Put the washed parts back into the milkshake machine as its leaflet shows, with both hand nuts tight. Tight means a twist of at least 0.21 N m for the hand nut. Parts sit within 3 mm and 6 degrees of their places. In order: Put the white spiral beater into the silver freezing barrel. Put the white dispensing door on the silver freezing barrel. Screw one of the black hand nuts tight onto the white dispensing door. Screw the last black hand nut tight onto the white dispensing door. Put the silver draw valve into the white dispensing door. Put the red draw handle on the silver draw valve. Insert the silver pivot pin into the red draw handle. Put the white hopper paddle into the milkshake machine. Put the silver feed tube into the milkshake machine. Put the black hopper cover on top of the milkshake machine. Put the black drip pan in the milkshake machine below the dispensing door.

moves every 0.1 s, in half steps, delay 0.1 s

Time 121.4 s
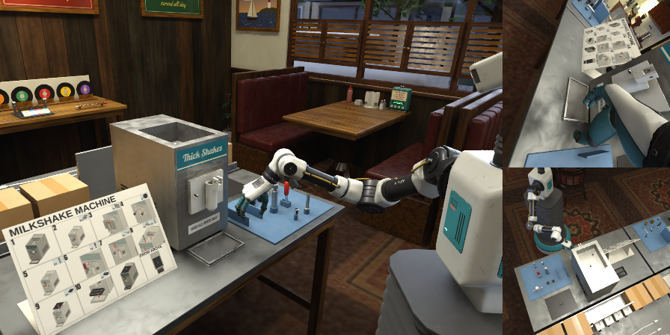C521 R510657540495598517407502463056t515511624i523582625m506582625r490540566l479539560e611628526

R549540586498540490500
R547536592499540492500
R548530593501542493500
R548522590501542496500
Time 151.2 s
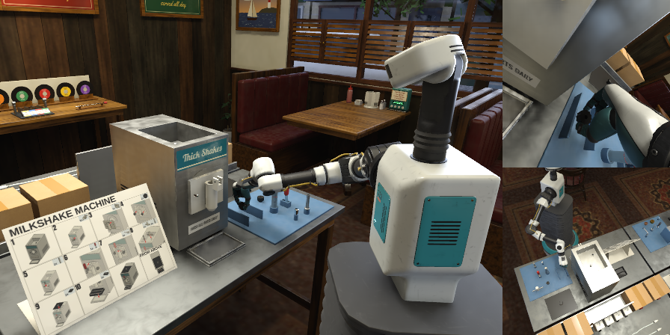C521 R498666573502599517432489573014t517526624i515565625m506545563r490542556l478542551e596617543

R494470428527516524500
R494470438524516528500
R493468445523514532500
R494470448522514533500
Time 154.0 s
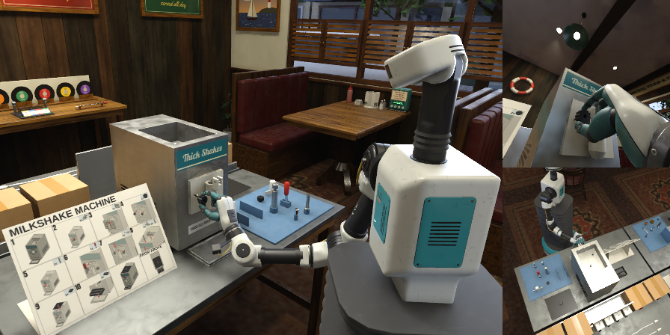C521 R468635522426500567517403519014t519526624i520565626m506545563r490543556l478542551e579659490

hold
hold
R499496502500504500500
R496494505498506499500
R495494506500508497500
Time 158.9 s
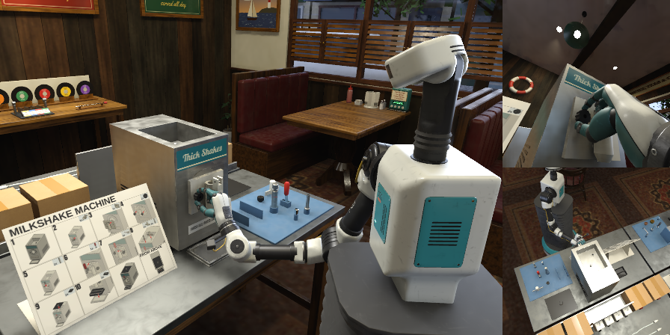C521 R464634527426500567517403519015t520526624i519566625m506545563r490543557l478542551e574657492

Rt494497500i506502500r500499502
Rt489501500i511498500m500500502r500500502l501499502
Rt486504500i512496500m500500502r500500502
Rt491506500i509494500
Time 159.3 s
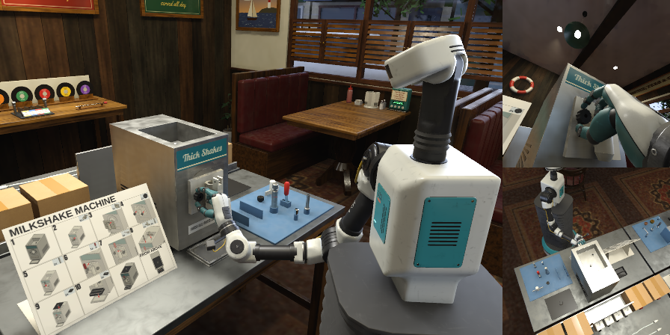C521 R464635526426500567517403519018t511523624i528568626m506545566r490542559l478541554e574657492

Rt499510500i501491499m500500502r500500501l500500501
Rt507515498i493485496r500500501
Rt511519496i490482494l500500501
Rt514514497i492485495r500500501
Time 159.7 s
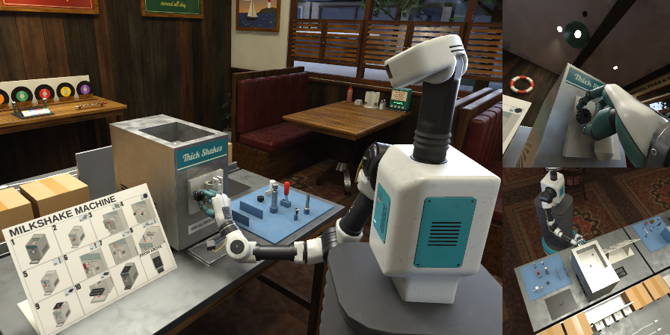C521 R464635527426500567517403519008t506529624i532560625m506545568r490542561l478541555e574657492

Rt514514497i492486495
Rt514515496i491486494
Rt513516495i490485494
Rt513518494i490485493m500500501
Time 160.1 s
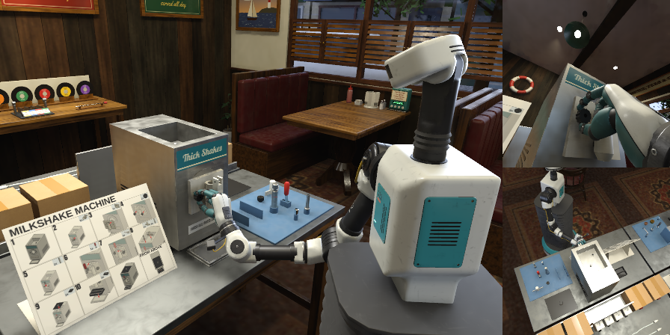C521 R464635527426500567517403519011t511527625i529562625m506545568r490542561l478541555e574657492

Rt513519493
Rt511520493i494482493r500500501
Rt509521493i496480493
hold
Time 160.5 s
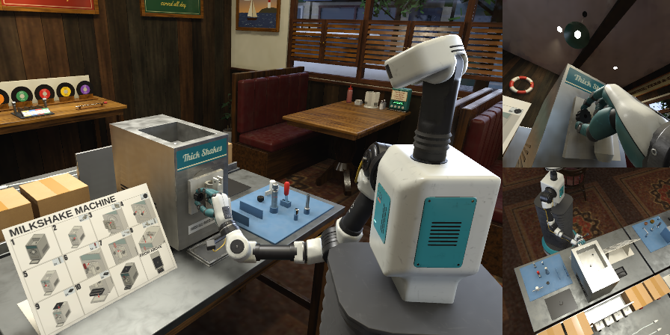C521 R464634527426500567517403519014t521526624i520566626m506545569r490542562l478541555e574657492

Rt503499500i496500500
Rt501496500i498503500l500500501
Rt500495500i499503500
Rt495495500i504502500
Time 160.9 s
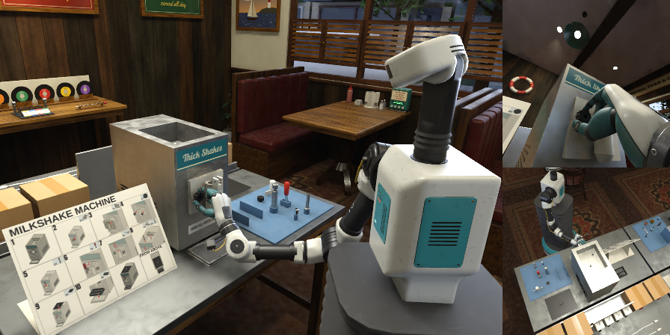C521 R464635527426500567517403519017t525525624i515569626m506545569r490542562l478541556e574657492

Rt488498500i511500500
Rt482502500i516496500
Rt484505500i515494500
Rt493508500i507492499
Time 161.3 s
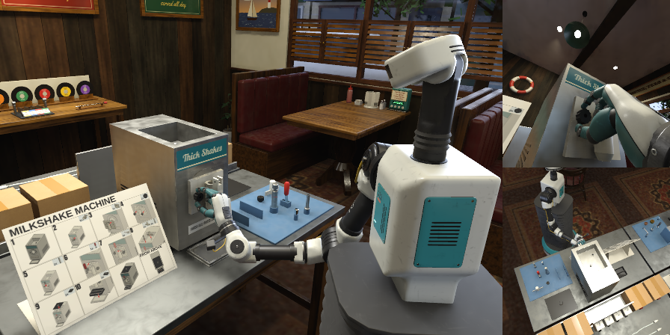C521 R464635527426500567517403519018t510523624i529568626m506545569r490542562l478541556e574657492

Rt504514498i497487497
Rt510518497i491482495
Rt514515497i491485495
hold
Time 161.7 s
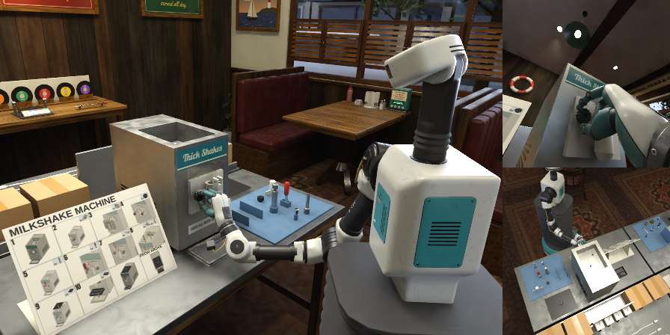C521 R464635527426500567517403519008t507529624i532560625m506545569r490542562l478541556e574657492

Rt513515496i491486494
Rt513516495i491485494
Rt513517494i491485493
Rt512518494i491484493
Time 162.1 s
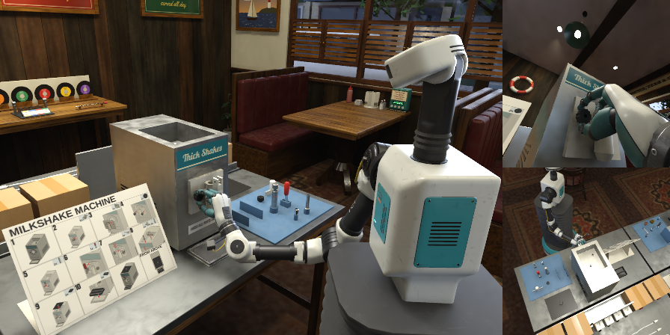C521 R464635526426500567517403519012t513527625i528563626m506545569r490542562l478541556e574657492

Rt511520493
Ri495481493
Rt505520493
Rt501499500i496499500
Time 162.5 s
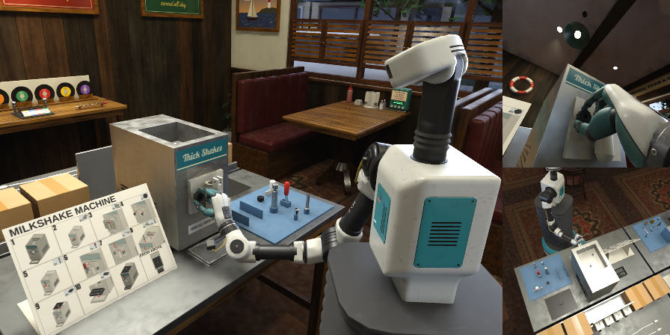C521 R464634527426500567517403519012t524528624i518565626m506545569r490542562l478541556e574657492

Rt500496500i497502500
Rt500494500i498503500
Rt497495500i501503499
Rt491497500i508501499
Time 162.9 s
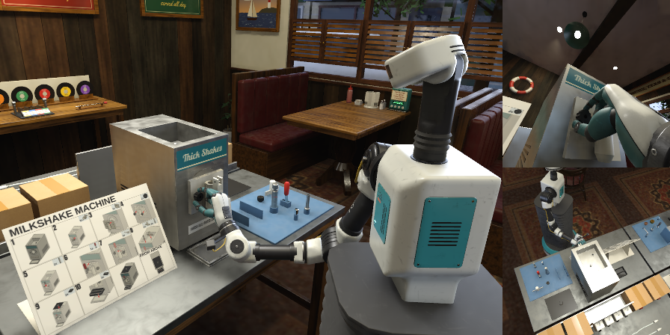C521 R464635527426500567517403519018t525523624i515569626m506545569r490542562l478541556e574657492

Rt484501500i515498500
Rt482505500i517495500
Rt489507500i511493500
Rt499511499i500489498
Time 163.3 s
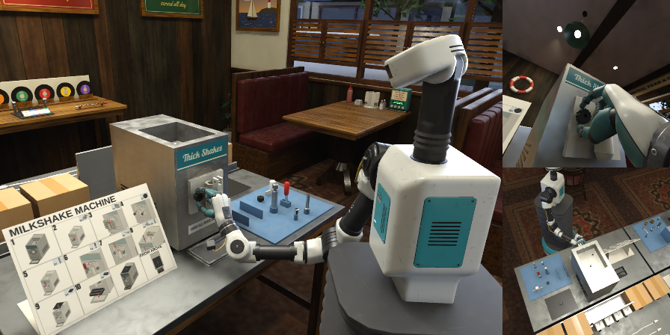C521 R464635527426500567517403519016t507525624i532567626m506545569r490542562l478541556e574657492

Rt508516497i492483496
Rt511519496i490482494
Rt514514497i492486495
Rt514515497i492486495
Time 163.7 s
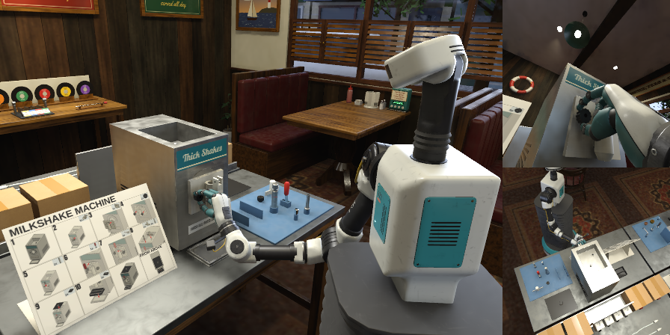C521 R464635527426500567517403519008t507529624i531560625m506545569r490542562l478541556e574657492

Rt514515496i491486494
Rt514517495i491485494
R500496497t513518494i491484493
Rt512519493i492483493
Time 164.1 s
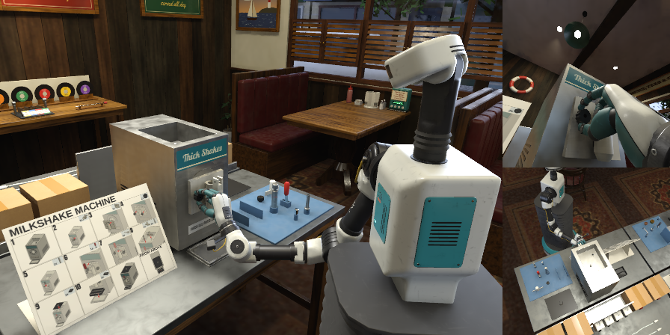C521 R464635526426500567517403519012t513526625i527563626m506545569r490542562l478541556e574657492

Rt511520493i493482493
Rt509521493i495481493
Rt507521493
Rt503499500i497500500
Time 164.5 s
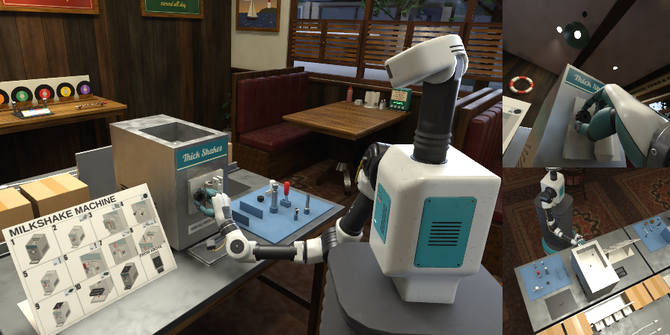C521 R464634527426500567517403519013t523527624i517566626m506545569r490542562l478541556e574657492

Rt502496500i498503500
Rt500495500i499503500
Rt494496500i505502500
Rt486499500i513500500
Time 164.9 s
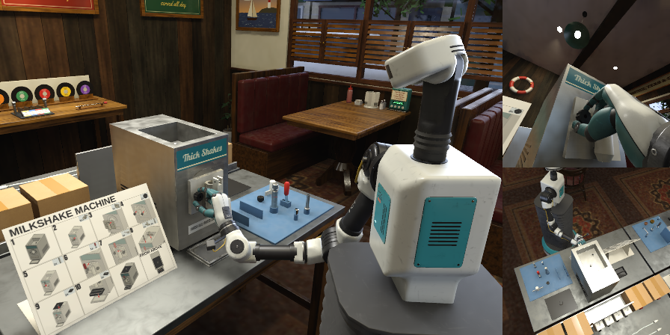C521 R464635526426500567517403519019t525523624i515569626m506545569r490542562l478541556e574657492

Rt482503500i517496500
R501496498t486506500i514494500
Rt495509499i504491498
Rt505514498i495485496
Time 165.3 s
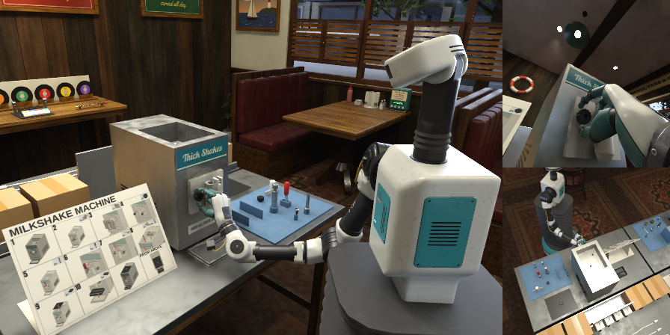C521 R464635526426500567517403519014t506526624i533565626m506545569r490542562l478541556e574657492

Rt510518496i490482494
Rt513515497
Rt513515497
Rt513515496i492486495
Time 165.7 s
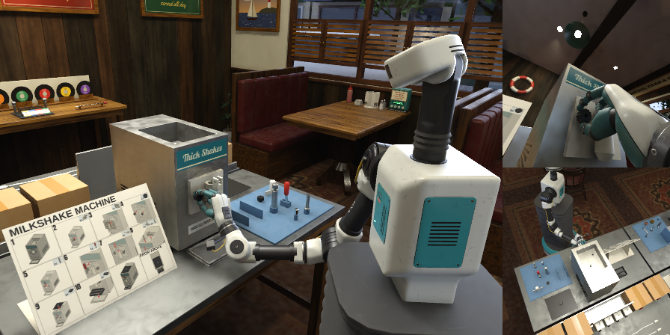C521 R463635526426500567517403519009t508528624i530560625m506545569r490542562l478541556e574657492

Rt513516495i492485494
Rt512517494i491485493
Rt512519493i492484493
Rt511520493i493483493
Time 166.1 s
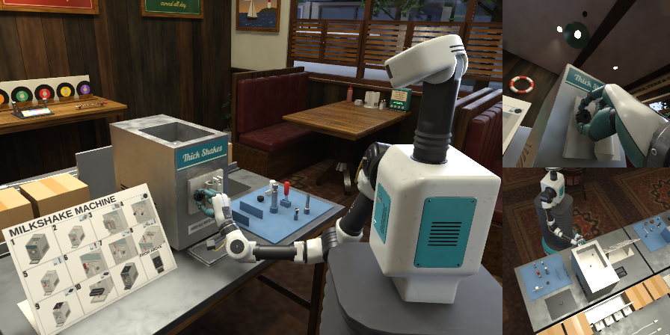C521 R464634526426500567517403519013t515526625i525564625m506545569r490542562l478541556e574657492

Ri495481494
Rt506520494i496480494
Rt502499500i495500500
Rt501496500i497502500
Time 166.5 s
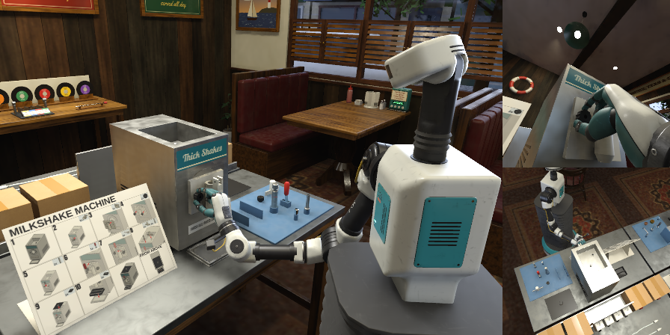C521 R464634526426500567517403519012t525528624i516566626m506545569r490542562l478541556e574657492

Rt500494500i499504499
Rt496495500i502503499
Rt489497500i510501499
Rt483502500i516497500
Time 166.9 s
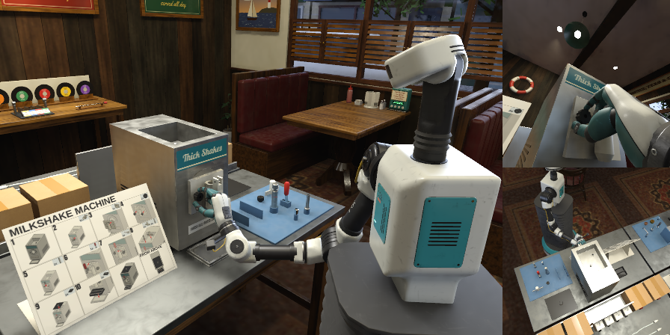C521 R464635527426500567517403519020t523522624i516570625m506545569r490542562l478541556e574657492

Rt482505500i516494500
Rt491508500i509492500
Rt501512499i498488498
Rt509517497i491483496
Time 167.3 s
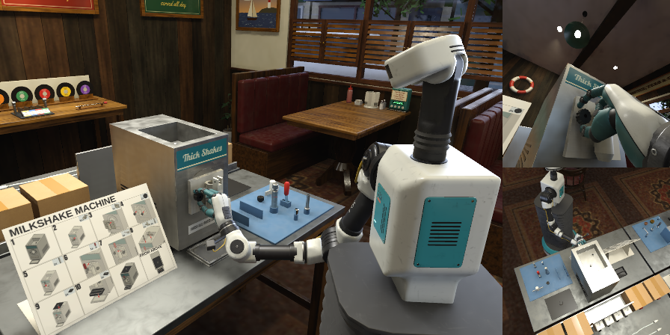C521 R464635527426500567517403519012t505527624i534563625m506545569r490542562l478541556e574657492

Rt511519496i491483495
Rt514514497i492486495
Rt514515496
Rt515516495i491486493
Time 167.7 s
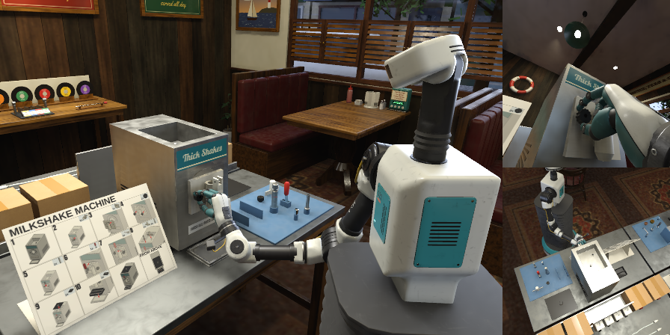C521 R464635526426500567517403519009t508528625i531560625m506545569r490542562l478541556e574657492

Ri491485493
Rt513518494i491484493
Rt512519493i492483493
Rt511520493i494482493
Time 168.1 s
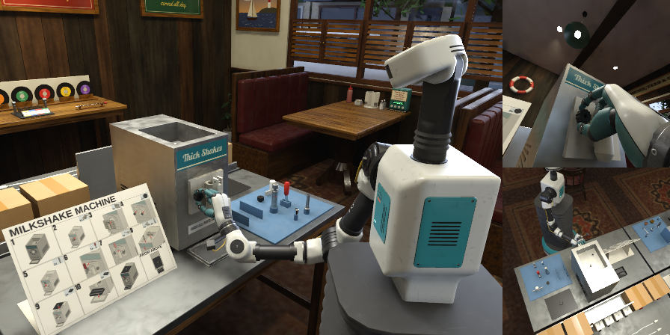C521 R464634526426500567517403519013t516526625i524564626m506545569r490542562l478541556e574657492

Rt509521493i496480493
hold
Rt503498500i497501500
Rt501495500i498503500
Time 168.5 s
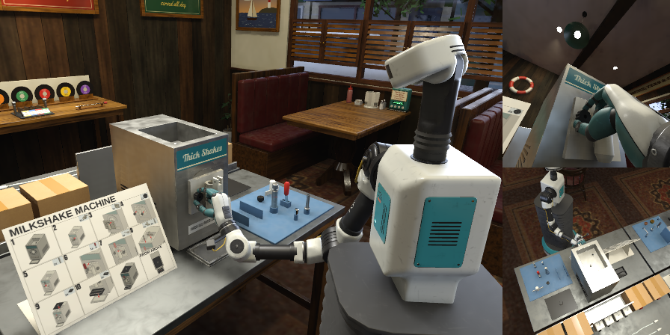C521 R464634527426500567517403519013t525527624i516566626m506545569r490542562l478541556e574657492

Rt499494500i500503500
Rt492496500i506502500
Rt485500500i514499500
Rt482504500i517495500
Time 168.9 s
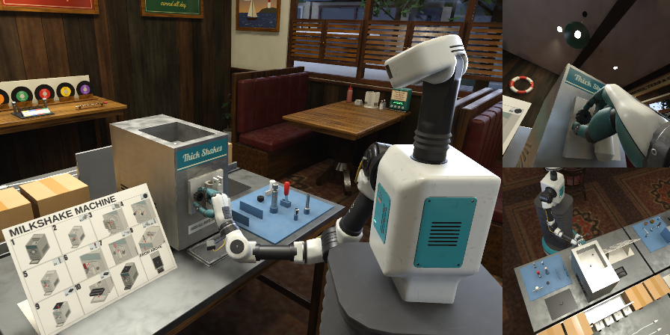C521 R464635527426500567517403519020t520522624i519570626m506545569r490542562l478541556e574657492

Rt487506500i512493499
Rt497510499i502490498
Rt507516498i494485496
Rt511519496i491483495
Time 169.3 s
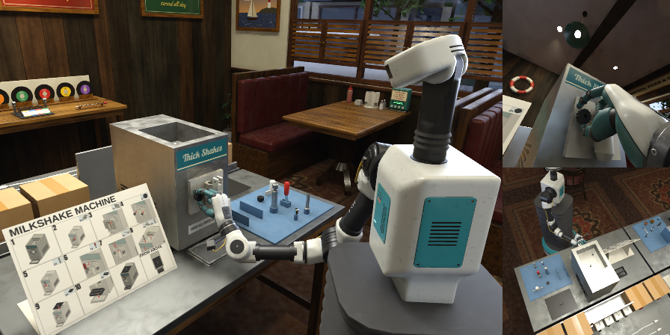C521 R464635527426500567517403519010t506528624i532561625m506545569r490542562l478541556e574657492

Rt513515497
Rt513515497i491486495
Rt514515496i491486494
Rt513516495i490486494
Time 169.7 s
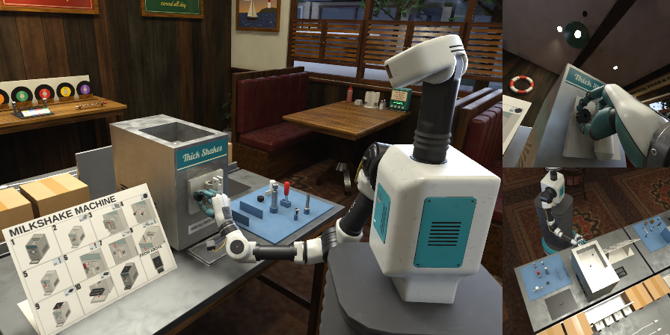C521 R464635526426500567517403519010t510528625i530561625m506545569r490542562l478541556e574657492

Rt513518493i491485493
Rt512519493
Ri494482493
Rt507520494
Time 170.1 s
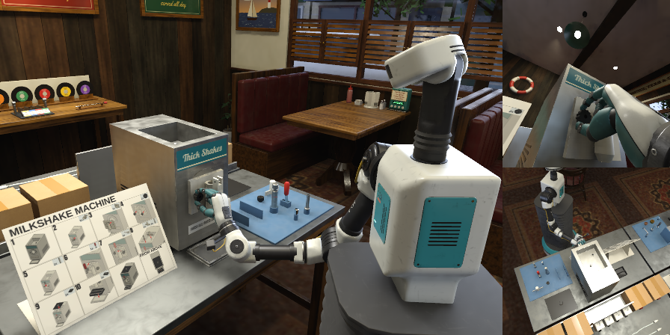C521 R463634526426500567517403519013t520527624i522565625m506545569r490542562l478541556e574657492

Rt505520494i498480494
Rt501499500i498500500
Rt500494500i498503500
Rt499493500i499503500
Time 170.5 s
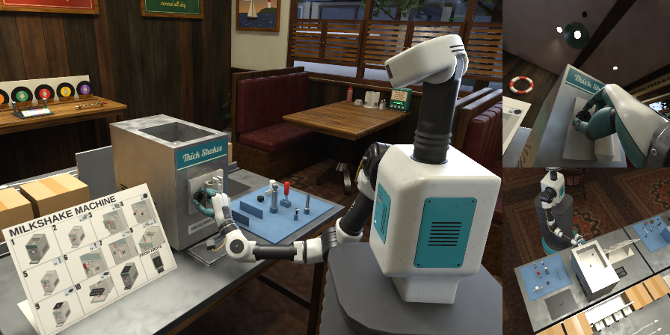C521 R464634526426500567517403519013t527528624i516567626m506545569r490542562l478541556e574657492

Rt494495500i503503500
Rt487498500i511500500
Rt482503500i517497499
Rt483505500i515494499
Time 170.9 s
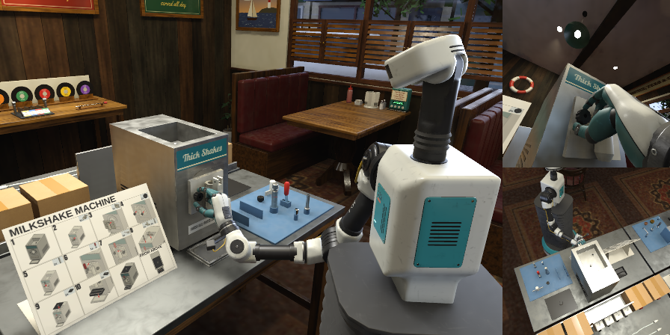C521 R464635527426500567517403519020t517522624i523570626m506545569r490542562l478541556e574657492

Rt493508500i507492499
Rt503514499i496487498
Rt510518497i490482496
Rt514515497i491485495
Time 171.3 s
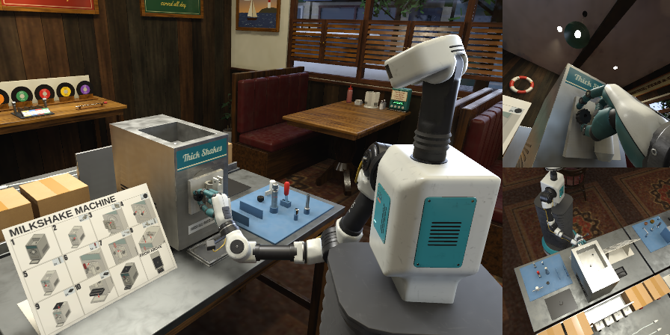C521 R464635527426500567517403519009t506529624i532560625m506545569r490542562l478541556e574657492

hold
Rt514515496i492486494
Rt514516495i492486494
Rt513517494i491485493
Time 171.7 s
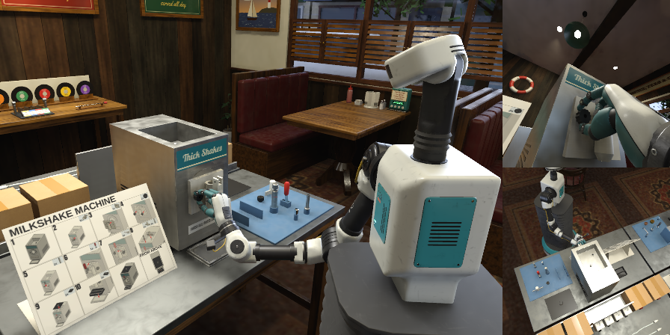C521 R464635526426500567517403519011t510527625i529562626m506545569r490542562l478541556e574657492

Rt513519493
Ri493482493
Rt510521493i495481493
Ri496480493
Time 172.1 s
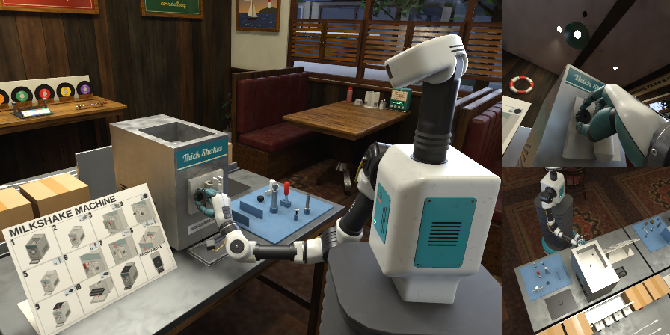C521 R464634527426500567517403519014t519526624i521565626m506545569r490542562l478541556e574657492

Rt504501500i495499500
Rt502497500i497502500
Rt502495500i499503500
Rt498496500i501502500
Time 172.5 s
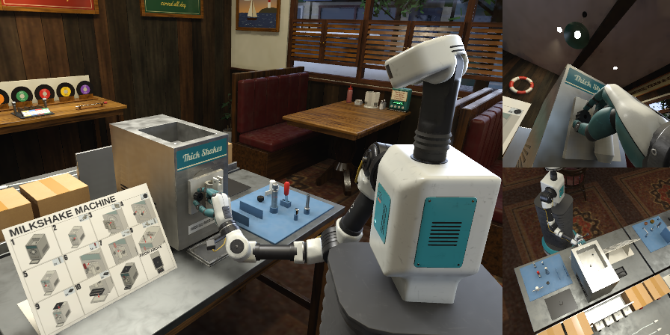C521 R464634526426500567517403519016t525525624i515568626m506545569r490542562l478541556e574657492

R500498500t491497500i508501500
Rt484501500i515498500
Rt482504499i517495499
Rt489507500i511493499
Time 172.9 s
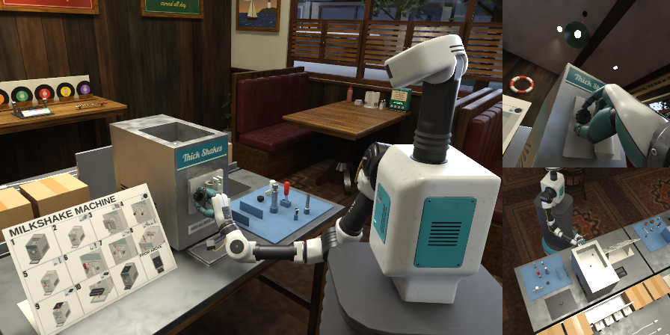C521 R463635527426500567517403519019t513523624i527569626m506545569r490542562l478541556e574657492

Rt499511499i500489498
Rt508517498i492484496
Rt511519496i490482495
Rt513515497i492485495
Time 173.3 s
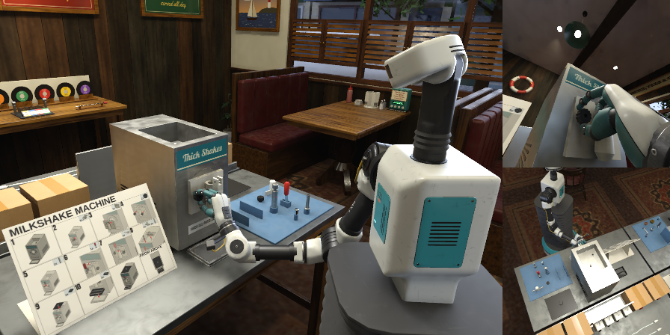C521 R463635527426500567517403519009t507529624i531560625m506545569r490542562l478541556e574657492

Rt514515496
Ri491486494
Rt514517494
Rt513518494i491484493
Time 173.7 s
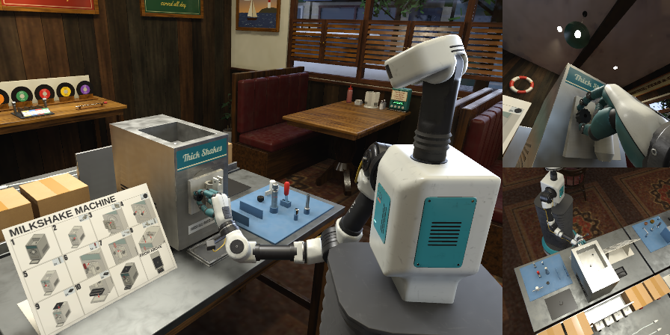C521 R464635527426500567517403519011t511527625i528562626m506545569r490542562l478541556e574657492

Rt512519493i492483493
Rt510520493i493482493
hold
Rt505520494i499480493
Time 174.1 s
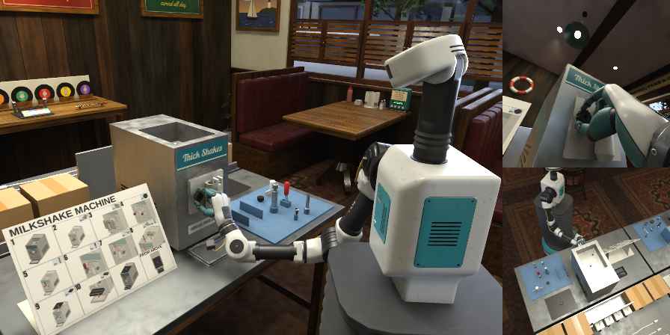C521 R463634527426500567517403519013t523527624i518565626m506545569r490542562l478541556e574657492

Rt501498500i497501500
Rt500495500i497504500
Rt498494500
Rt493495500i505502499
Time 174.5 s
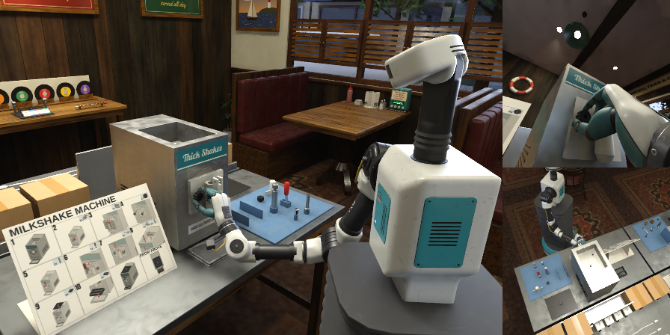C521 R463634527426500567517403519017t526525624i515569626m506545569r490542562l478541556e574657492

Rt486499500i513499499
Rt482503500i517496500
Rt485506500i513494500
Rt495509499i505491499
